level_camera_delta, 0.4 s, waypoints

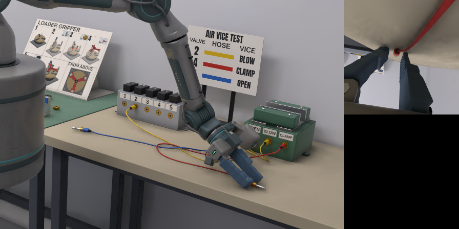R 286 587 1397, 68 53 -50, 63 -9 77, 31. Camera 607, 3 29 96, 100 -9 0

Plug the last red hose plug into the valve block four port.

R495501496500500500493
